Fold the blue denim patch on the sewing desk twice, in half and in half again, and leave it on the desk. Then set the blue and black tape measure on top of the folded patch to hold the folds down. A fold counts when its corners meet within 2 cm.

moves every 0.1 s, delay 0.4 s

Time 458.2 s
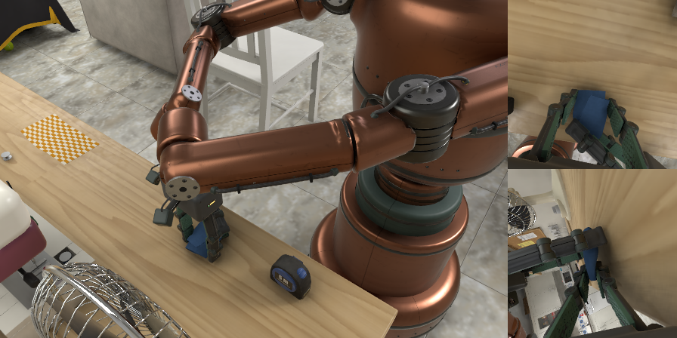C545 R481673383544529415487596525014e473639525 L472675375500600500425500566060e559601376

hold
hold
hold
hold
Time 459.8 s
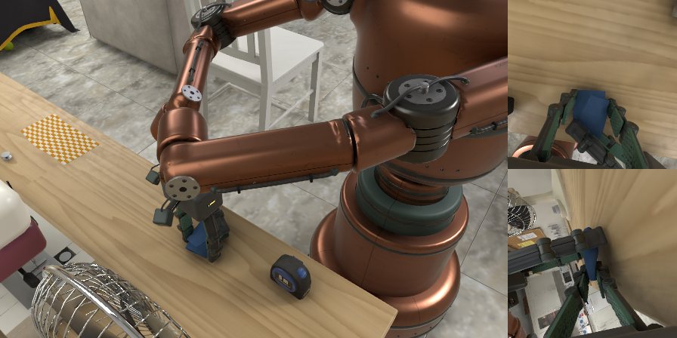C545 R481673383544529415487596525014e473639525 L472675375500600500425500566060e559601376

hold
hold
L501497500500500500509
L500493501
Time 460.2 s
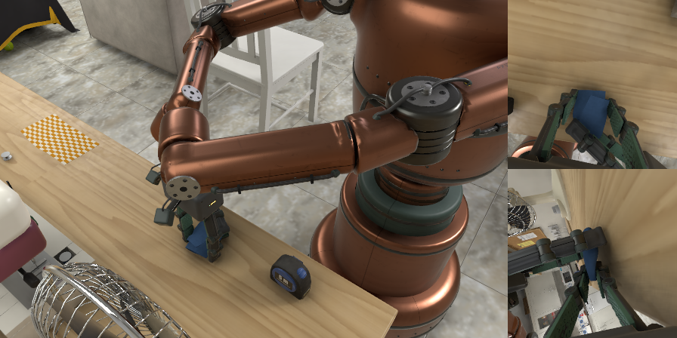C545 R481673383544529415487596525014e473639525 L472675375499600500425500566064e559600375

L500489502
L499487502
L498488504
L496490505
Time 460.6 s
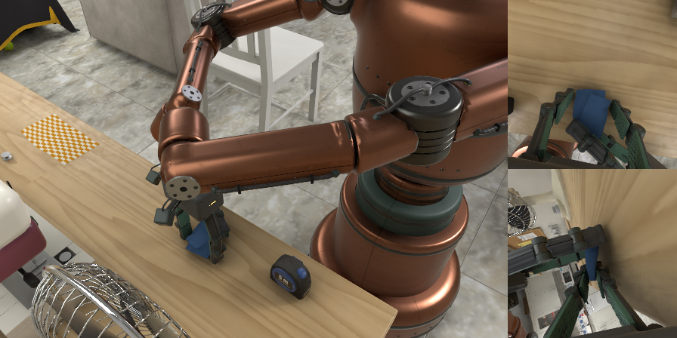C545 R481673383544529415487596525014e473639525 L472674375499600500425500566076e559600375

L496495507
L496499506500500500503
L497504506500500500503
L498509503500500500503
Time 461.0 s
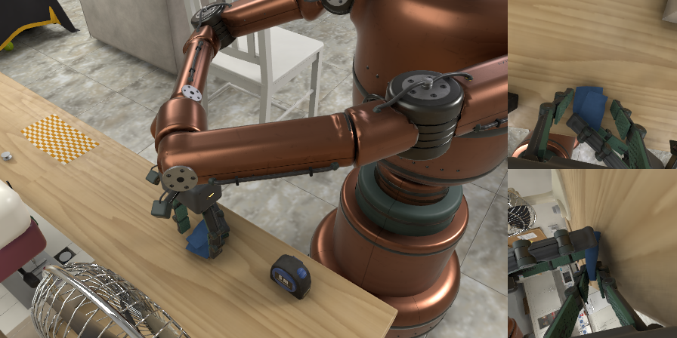C545 R481673383544529415487596525014e473639525 L471670377499600500425500566076e559598376

L499511501499500500495
L500512500
L501509500
L501507500
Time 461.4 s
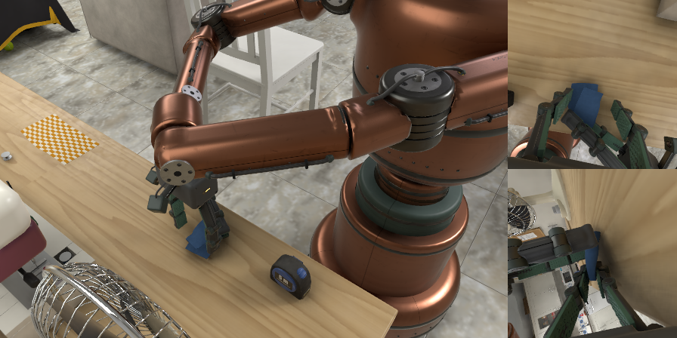C545 R481673383544529415487596525014e473639525 L470671379500600500425500566079e557599381

L501505500
hold
L501502500
hold
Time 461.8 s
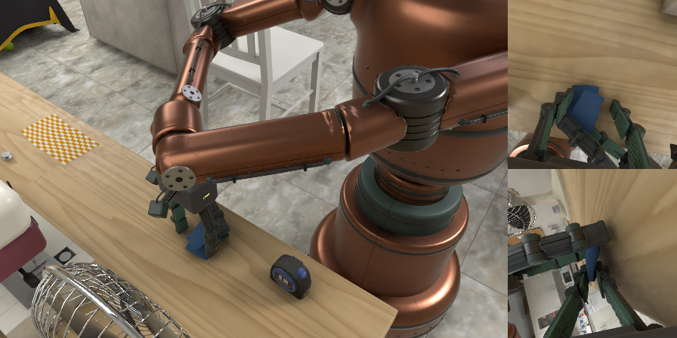C545 R481673383544529415487596526014e473639525 L470674379500600499425500566074e557600382

hold
R501498501500500500504
R503498502
R505498504
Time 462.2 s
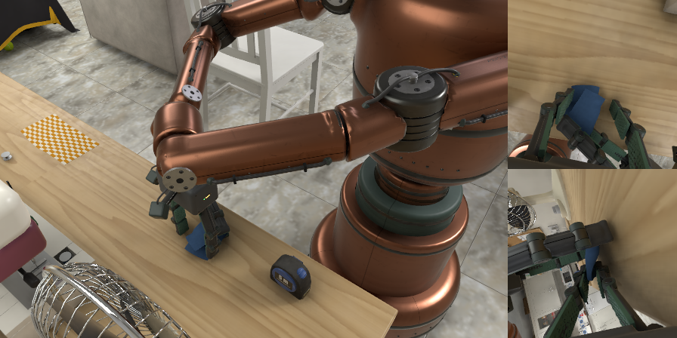C545 R481673383543529415487596526014e473639525 L470675378500600499425501566074e557601382

R508499507
R510499510
R512499512e501491512
R512499512
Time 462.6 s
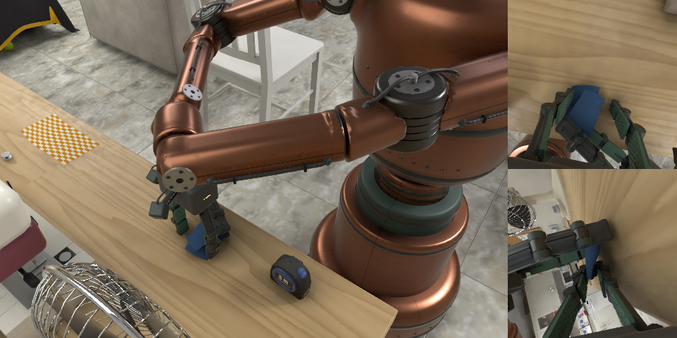C545 R482673384543529415487596526018e473638526 L470675378500600499425501566074e557601382

R512498513
R512497513
R512496513
R512494512
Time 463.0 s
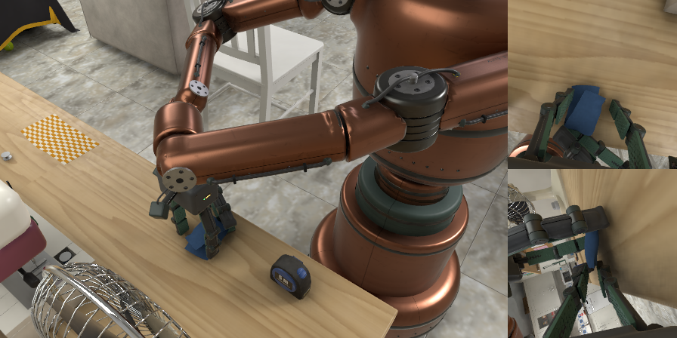C545 R485672387543529415487596526018e474637529 L470675378500600499425501566074e557601382

R510491511
R508487509
R506488506
R504491503
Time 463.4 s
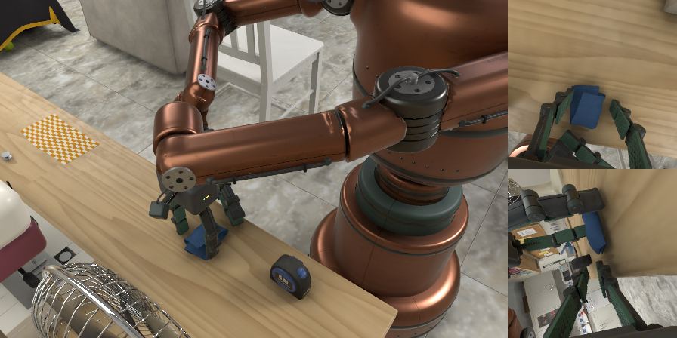C545 R490671392543529415487596526018e475632535 L470675378500600499425501566074e557601382

hold
hold
hold
hold
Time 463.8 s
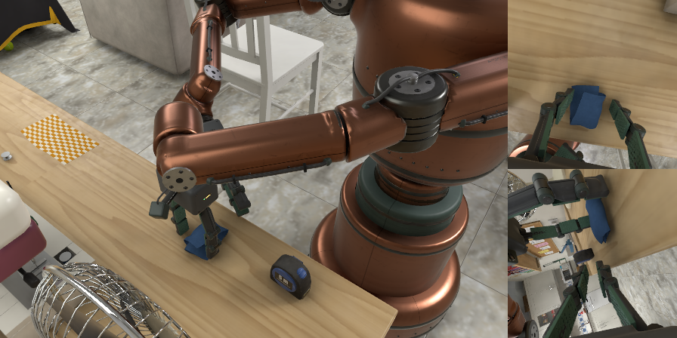C545 R492667395543529415487596526018e475629538 L470675378500600499425501566074e557601382

hold
hold
hold
hold
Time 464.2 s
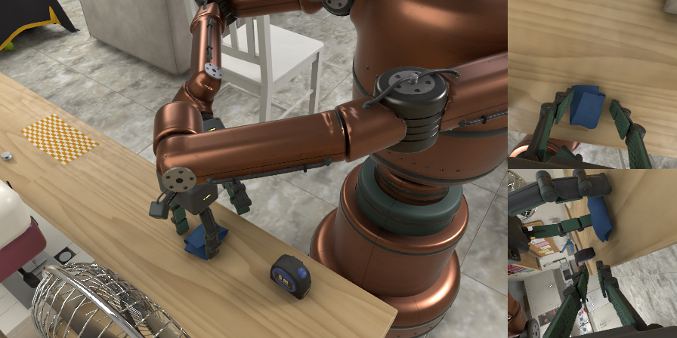C545 R492667395543529415487596526018e475628538 L470675378500600499425501566074e557601382

L501496500502500502500
L501491499504500503500
L501485498506500505500
L501482497507500507488
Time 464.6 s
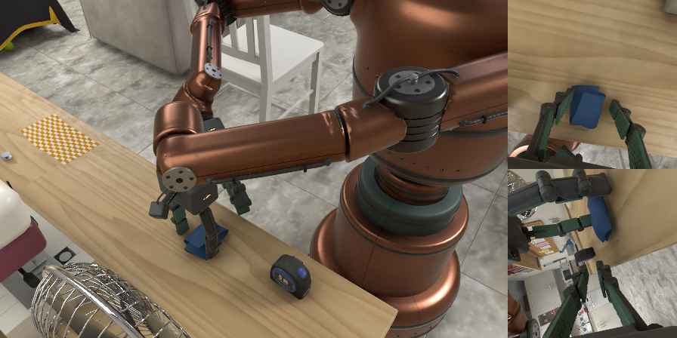C545 R492667395543529415487596525018e475629538 L470675378500600499425501566074e557601382

L503484495508500509500
L506488493508500509477
L508494492508500508500
L508498493506500506492
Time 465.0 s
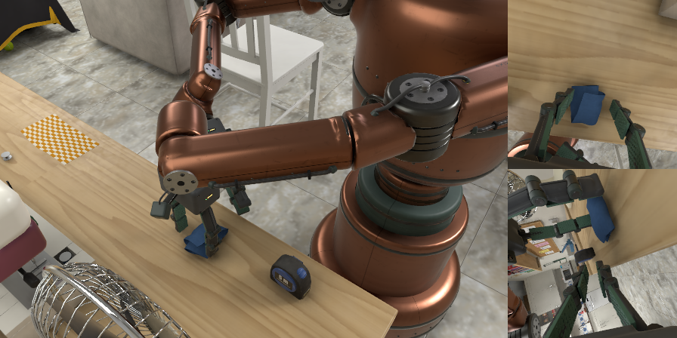C545 R492667395544528415487596525018e475629538 L470671378495600504425493566073e560599373

L506503495504500504500
L504507497
L502510499
L501510499
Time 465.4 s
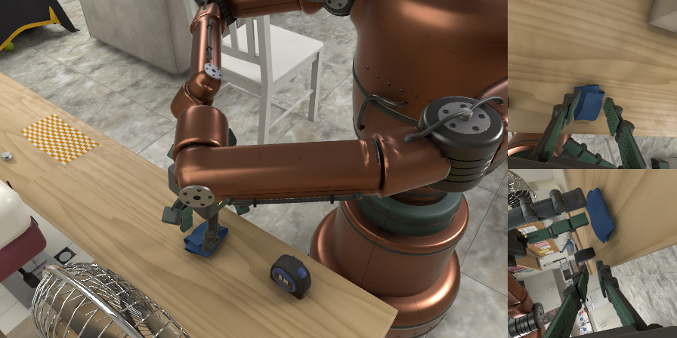C545 R492667395544529415487596525018e475629538 L472668376485598512427480565046e569600359

L500509500
L500508500500500500495
L501505500
L502503499499500499490
